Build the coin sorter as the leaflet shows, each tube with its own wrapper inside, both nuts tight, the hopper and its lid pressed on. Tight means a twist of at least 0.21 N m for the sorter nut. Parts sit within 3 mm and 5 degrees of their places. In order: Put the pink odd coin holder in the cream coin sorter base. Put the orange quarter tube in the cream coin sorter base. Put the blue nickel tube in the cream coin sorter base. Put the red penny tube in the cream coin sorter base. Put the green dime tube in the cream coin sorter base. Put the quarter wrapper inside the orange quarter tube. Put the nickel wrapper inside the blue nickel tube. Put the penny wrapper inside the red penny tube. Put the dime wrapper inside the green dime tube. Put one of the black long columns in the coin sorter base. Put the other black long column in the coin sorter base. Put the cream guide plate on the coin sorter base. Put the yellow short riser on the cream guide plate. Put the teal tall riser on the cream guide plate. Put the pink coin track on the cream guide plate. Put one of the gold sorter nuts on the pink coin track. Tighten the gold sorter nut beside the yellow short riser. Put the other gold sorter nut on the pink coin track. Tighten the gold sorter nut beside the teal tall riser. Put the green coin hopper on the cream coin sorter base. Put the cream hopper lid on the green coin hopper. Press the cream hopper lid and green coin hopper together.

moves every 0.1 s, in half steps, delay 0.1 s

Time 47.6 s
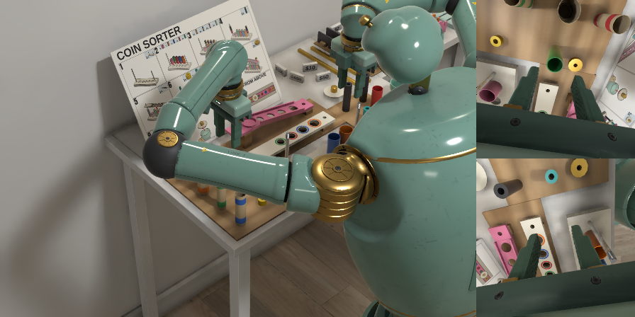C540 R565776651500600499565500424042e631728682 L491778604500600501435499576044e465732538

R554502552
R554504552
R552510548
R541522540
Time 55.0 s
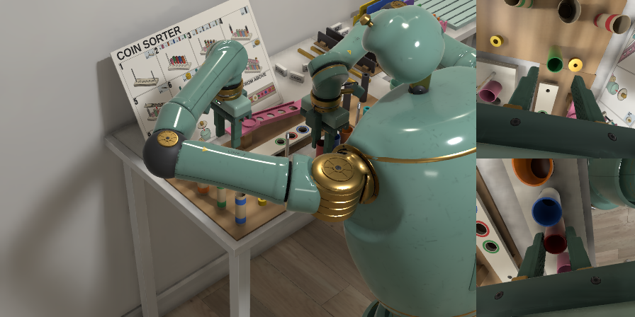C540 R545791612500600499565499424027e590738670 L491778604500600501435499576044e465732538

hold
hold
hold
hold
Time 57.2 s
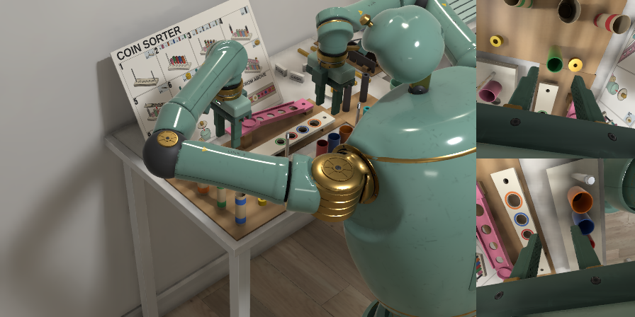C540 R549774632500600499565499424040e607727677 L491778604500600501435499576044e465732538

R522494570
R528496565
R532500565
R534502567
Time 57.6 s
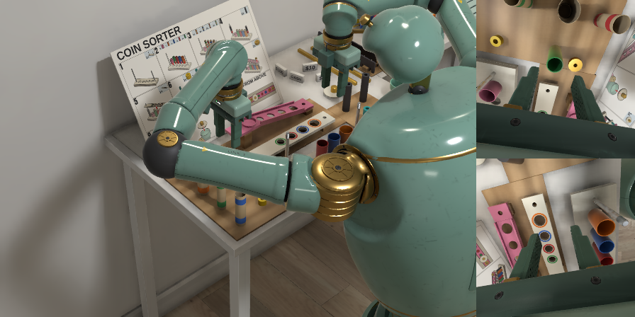C540 R554773648500600498565499424040e619726680 L491778604500600501435499576044e465732538

R534502567
R535502564
R533502561
R526502555
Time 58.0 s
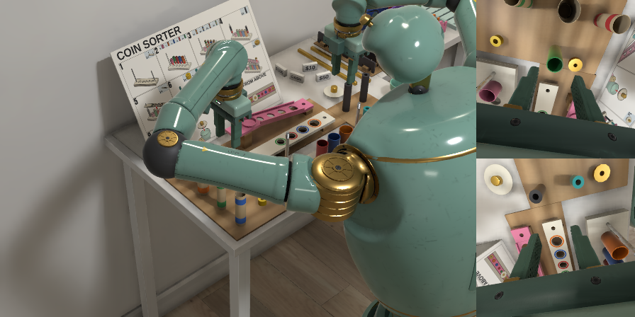C540 R561774661500600498565499424040e631726681 L491778604500600501435499576044e465732538

R519502540
R513500523
hold
hold
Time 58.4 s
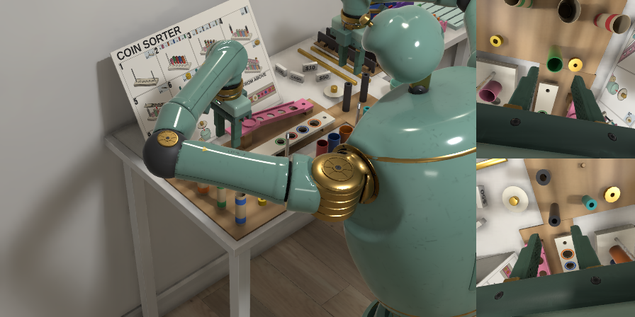C540 R566774672500600499565499424040e637727681 L491778604500600501435499576044e465732538

hold
L500506498
L500516498
L500530498
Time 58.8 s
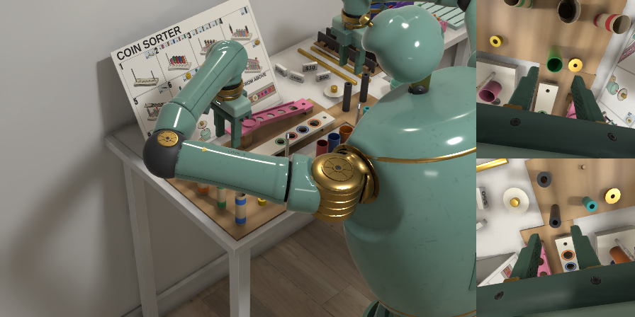C540 R566774672500600499565499424040e638727681 L491779604500600501435499576044e465733538

L502540498
L500546498
L500544498
L502534498
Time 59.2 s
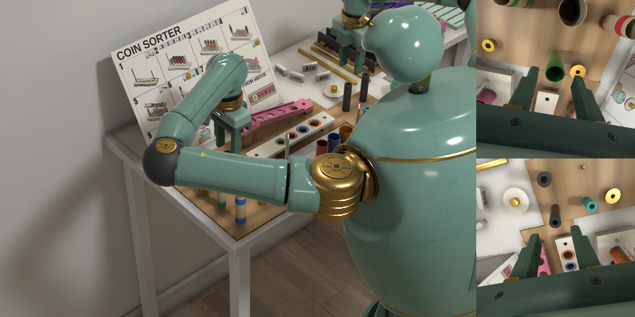C540 R566774672500600499565499424040e638727681 L491787604500600500435500576044e464738538

L502520498
L502508498
hold
hold
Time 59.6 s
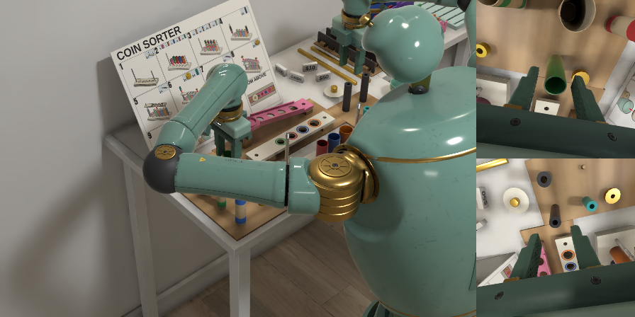C540 R566774672500600499565499424040e638727681 L491792604500600500435500576044e464741537

L500500500500500500497
hold
L500498498500500500497
L500498498500500500497
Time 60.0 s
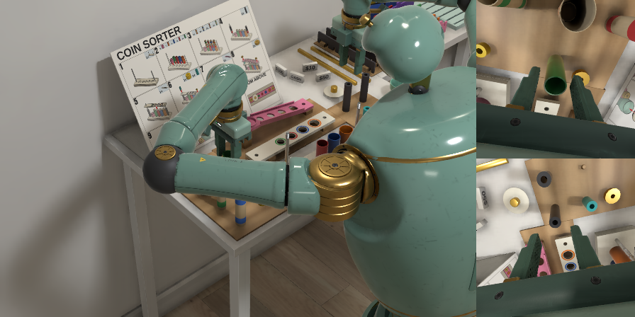C540 R566774672500600499565499424040e638727681 L491793604500600500435500576041e464741537

L500498500500500502497
L502498500500500502497
L502498500500500500497
L500500498500500500497
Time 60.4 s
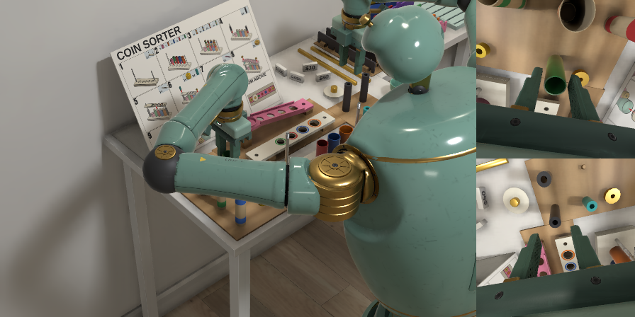C540 R566774672500600499565499424040e638727681 L491792604499600500435499576035e464741537

L500500498500500500497
L502500500500500500497
L502498500500500500497
L500498500500500500497
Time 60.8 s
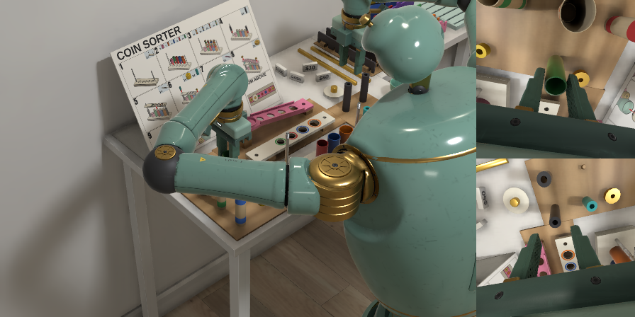C540 R566774672500600499565499424040e638727681 L491793604499600500435499576029e464741537

L500498498500500500497
L500500498500500500497
hold
L502498500500498500497
hold
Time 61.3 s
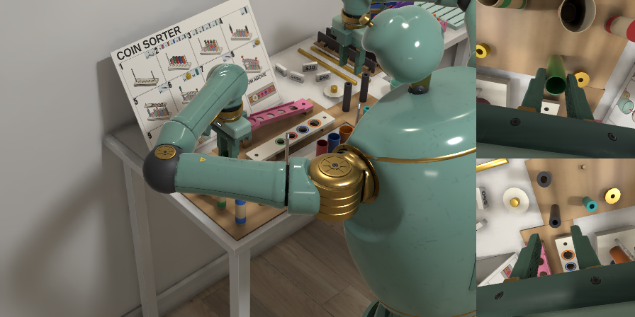C540 R566774672500600499565499424040e638727681 L491793604499600500435499576026e464741537

hold
hold
L500488500
L500476500
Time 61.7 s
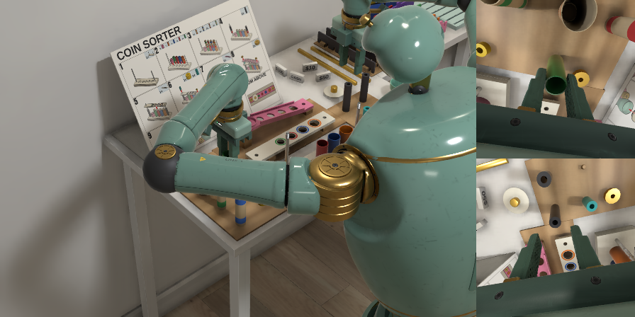C540 R566774672500600499565499424040e638727681 L491792604499600500434499575026e464741537

L502456500
L502438500
L508434501
L517442506
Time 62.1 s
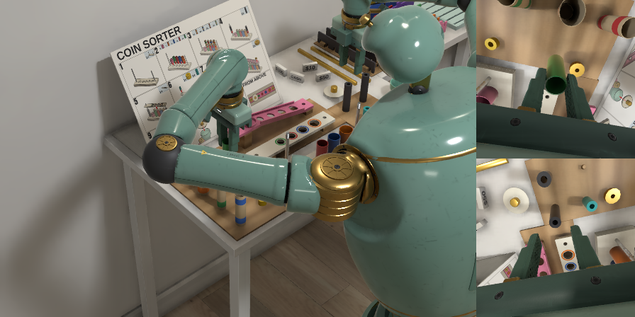C540 R566774672500600499565499424040e638727681 L492782604499600500434499575026e465735538

L534456514
L553472520
L563480523500502500500
L567484523
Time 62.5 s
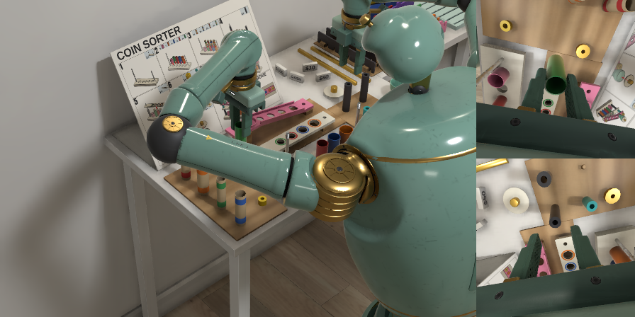C540 R566774672500600499565499424040e638727681 L499774607499600500434499575026e467727543

L569486524
L569486524
L568486516
L567488506
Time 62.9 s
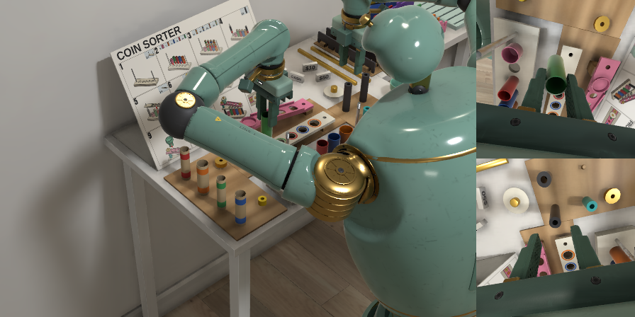C540 R566774672500600499565499424040e637727681 L515770612499600500435499576026e472722554

L568494492e518490530
L566498480
L563502473
L561508473
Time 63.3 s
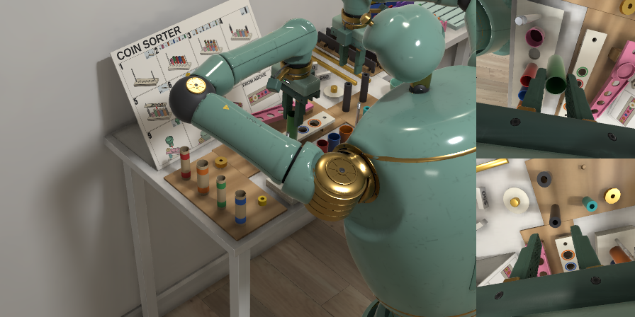C540 R566774672500600499565499424040e638726681 L530769610499600500435499576026e476718561

L548524480
L531540486
L515554490
L505558493
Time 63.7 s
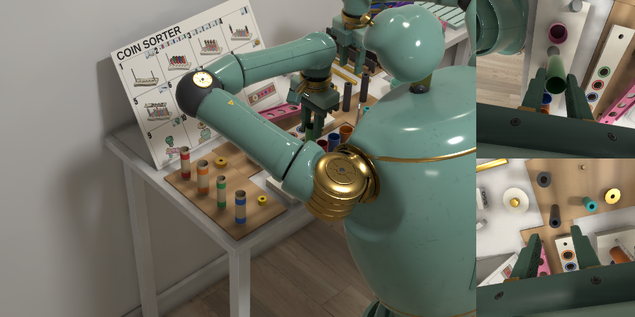C540 R566774672500600499565499424040e638726681 L539775607499600500435499576026e479718566

L504548498
L502530498
L502514498
hold
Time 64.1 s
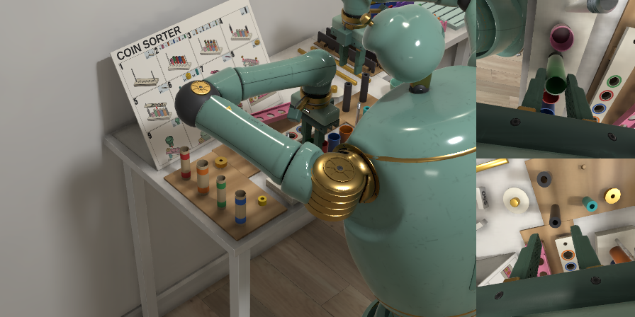C540 R566774672500600499565499424040e638726681 L539785606499600500435499576026e478725568

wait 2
L500500500
L498504502
L500508502
L500508500
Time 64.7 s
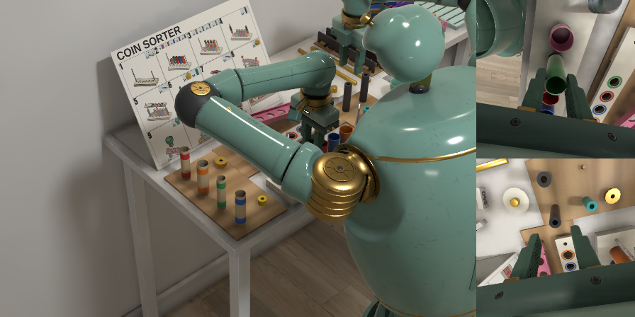C540 R566774672500600499565499424040e638726681 L539786606499600500435499576026e478726568

L500506498
L502506498
L502508498
L502508500
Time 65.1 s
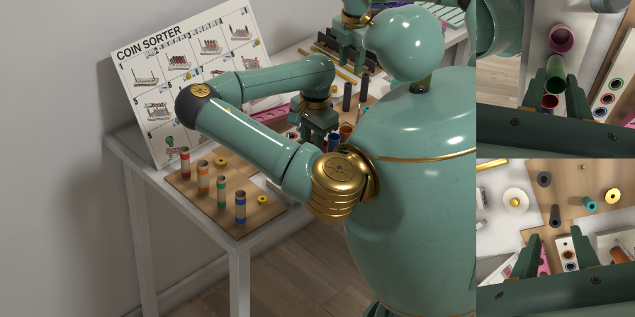C540 R566774672500600499565499424040e638726681 L539788606499600500435499576026e478728569

L500506500
L500506500
L500508500
L500508500
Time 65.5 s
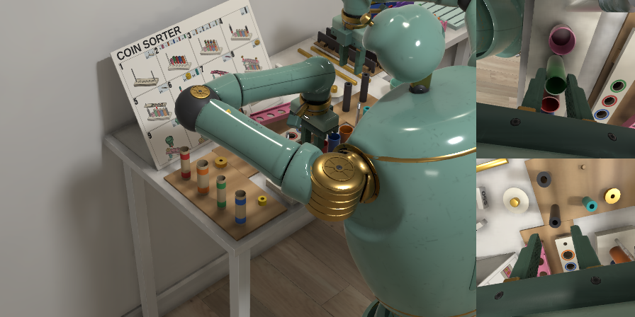C540 R566774672500600499565499424040e638726681 L539790606499600500435499576026e478729569

L500506500502500500500
L500506500
L500506500
L500500500
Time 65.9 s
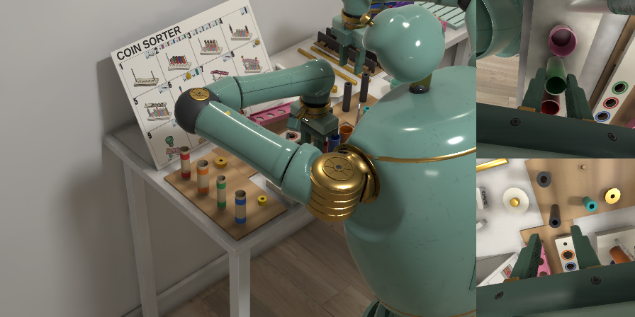C540 R566774672500600499565499424040e638726681 L539791606500600501435499576026e477730569

hold
hold
hold
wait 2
L500500498500500500516
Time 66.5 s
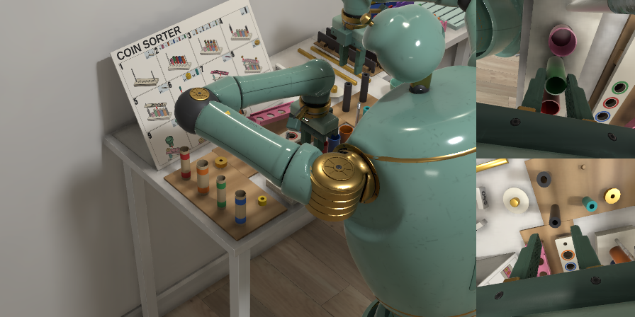C540 R566774672500600499565499424040e638726681 L539791606500600501435499576026e477730569

hold
hold
hold
L502494500
L502486500
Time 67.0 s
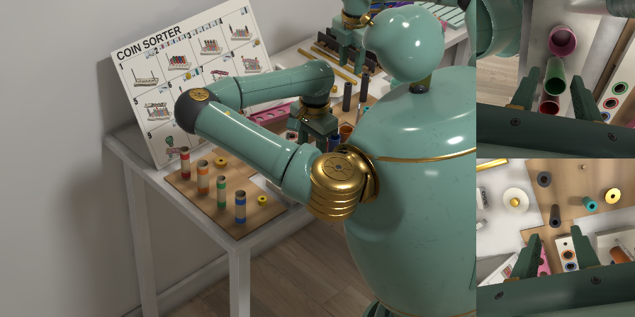C540 R566774672500600499565499424040e638726681 L539791606500600501435499576042e477730569

L500472500
L498452500
L494440501
L484444504
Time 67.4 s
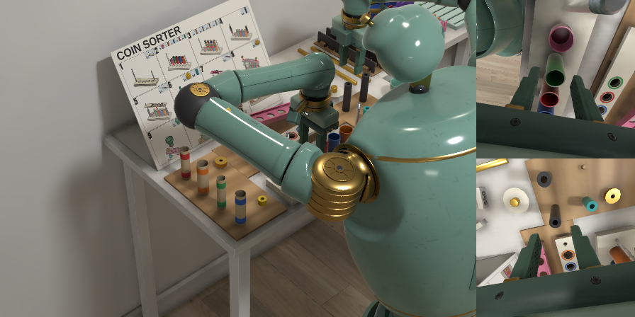C540 R566774672500600499565499424040e638726681 L539785606500600501435499576042e478725568

L471454511
L454470517
L440482521
L434488520
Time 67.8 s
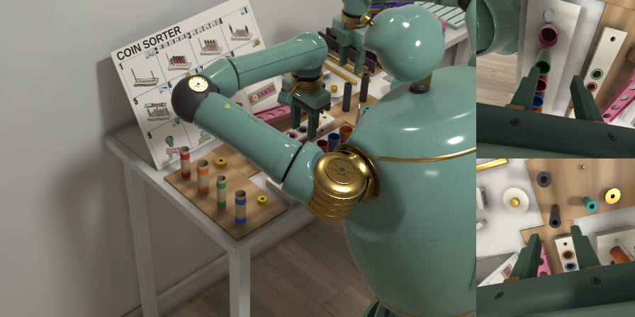C540 R566774672500600499565499424040e638726681 L533775609500600501435499576042e476720563

L432490518
L432494508
L435496493
L435498479e479518454
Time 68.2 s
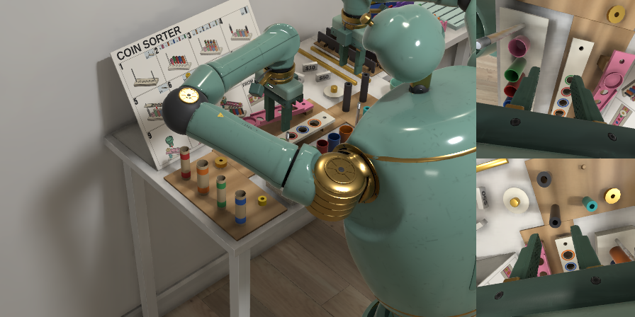C540 R566774672500600499565499424040e638726681 L518773612500600501435500576042e472722556

L436502467
L437504463
L437504461
L437502461
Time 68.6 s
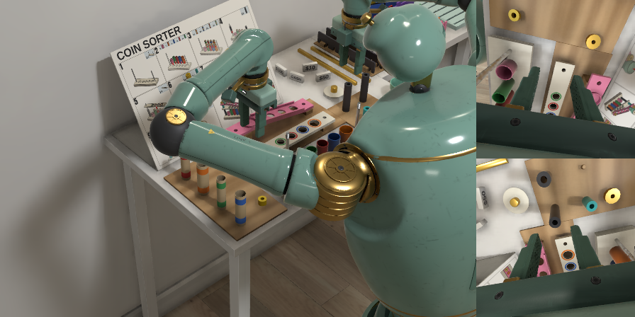C540 R566774672500600499565499424040e638726681 L503773606500600501435499576042e467726544

L437502463
L437504463
L437506463
L442508464
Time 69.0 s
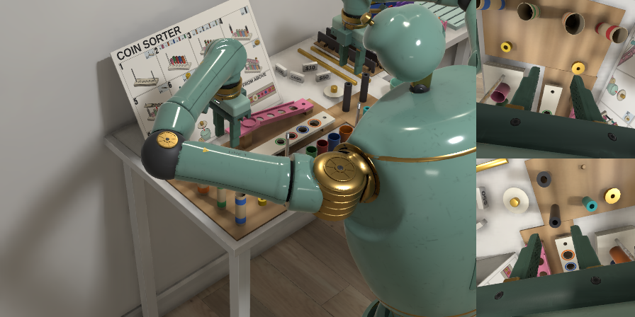C540 R566774672500600499565499424040e638726681 L489774598500600501435499576042e465729531

L450510469498498502500
L464510480
L479508488
L491504493
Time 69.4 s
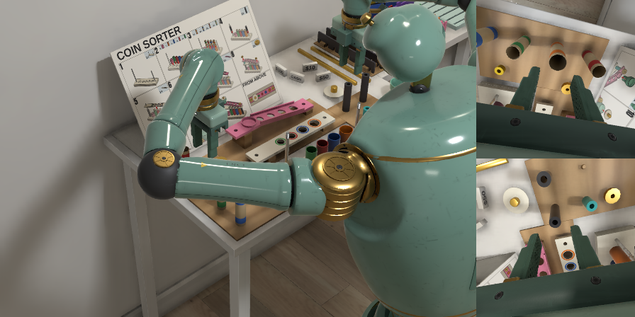C540 R566774672500600499565499424040e638726681 L478777592499600500434499575042e464732523

L498500498500500500500
hold
hold
L502504498
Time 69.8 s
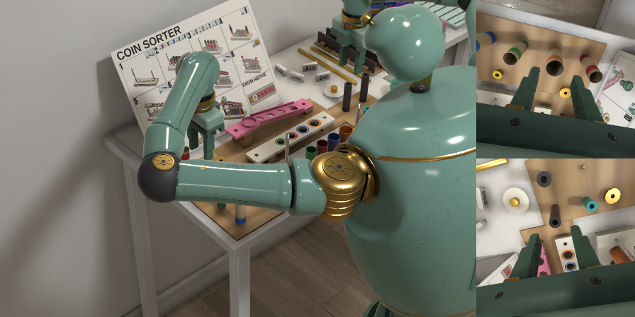C540 R566774672500600499565499424040e638726681 L477777591500600500434500575042e464733522

L502510498
L502520500
L502528500
L502532500
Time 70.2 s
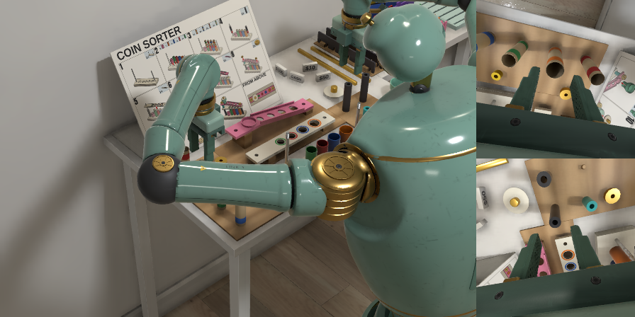C540 R566774672500600499565499424040e638726681 L477779591499600500434499575042e464734522

L502532500
L502524498
L502514498
hold
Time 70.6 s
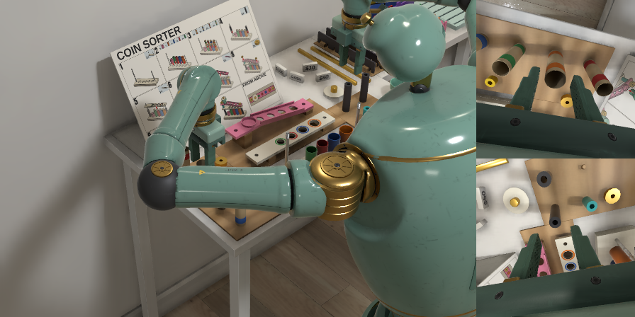C540 R566774672500600499565499424040e638726681 L477786591500600500434500575042e464737521

L500502500
L500500500500500500497
L500498498500500500509
L502498498500500500497
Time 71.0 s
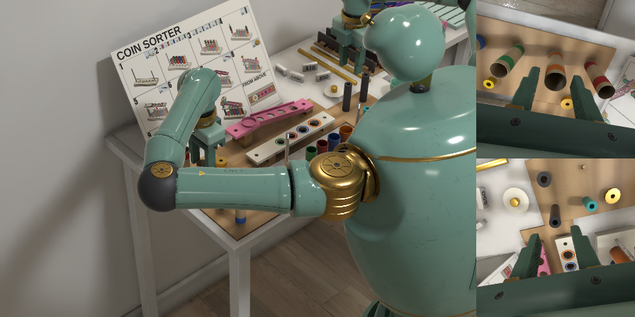C540 R566774672500600499565499424040e638726681 L477787591500600500434500575039e464738521

hold
L500500500500500500497
L500500500
L502498500500500500497
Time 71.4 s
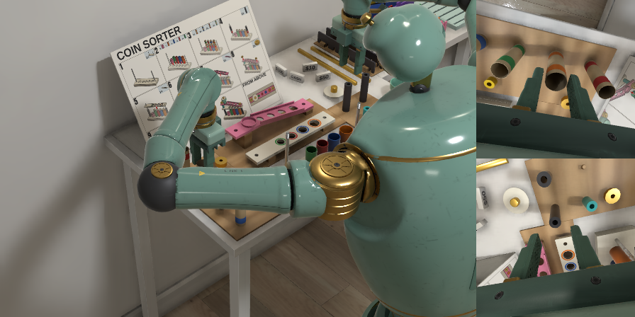C540 R566774672500600499565499424040e638726681 L477787591500600500434500575033e464738521

hold
L500498498500500500497
L500500498
L500500500500500500497
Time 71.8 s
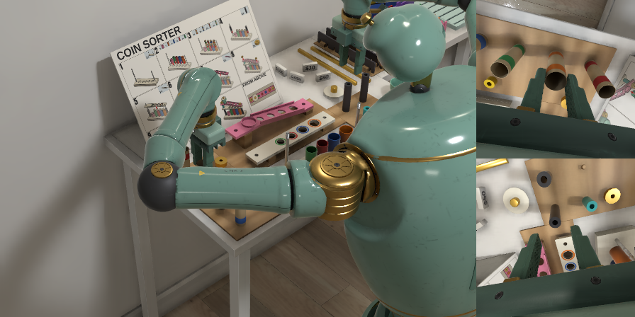C540 R566774672500600499565499424040e638726681 L477787591500600500434500575027e464738521

hold
hold
L502500498502500500496
L502500498502500500509
L500500500500500500500
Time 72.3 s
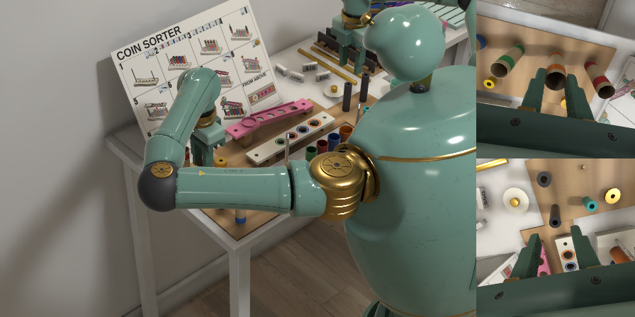C540 R566774672500600499565499424040e638726681 L477787591500600500434499575026e464738521

L500500500
hold
hold
hold
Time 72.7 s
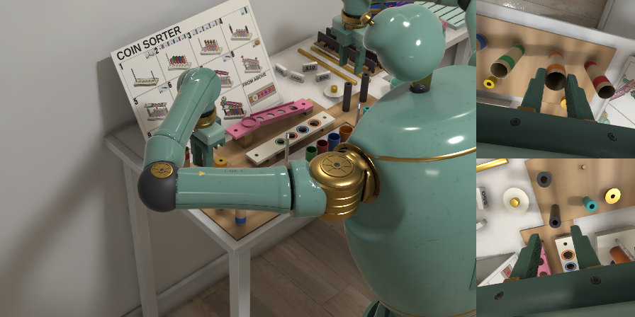C540 R566774672500600499565499424040e638726681 L477787591500600500434500575027e464738521

L502488498
L502474498
L500454500
L502436500
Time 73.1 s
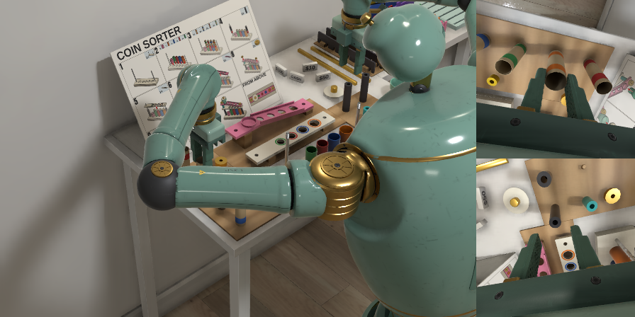C540 R566774672500600499565499424040e638726681 L477785591500600500434499575027e464737521

L506430501
L513432505
L528448517
L543466527
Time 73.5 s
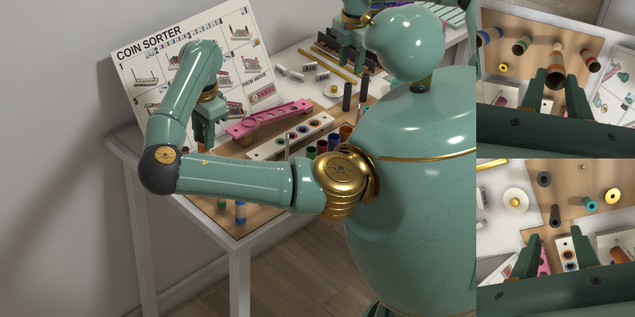C540 R566774672500600499565499424040e638726681 L479771592500600501434499575027e465729523

L556482534
L565488537
L567488539
L567488539
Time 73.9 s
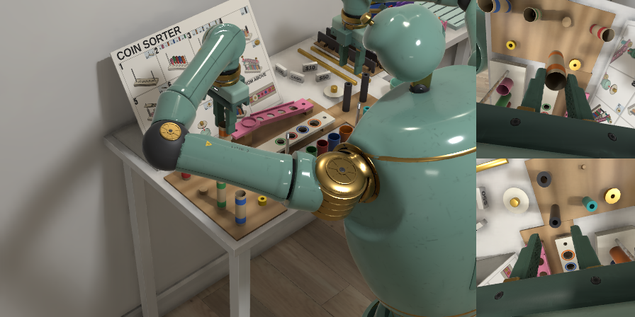C540 R566774672500600499565499424040e638726681 L490765599499600500434500575027e466723533

L567488539
L567490537
L565488537
L565488539
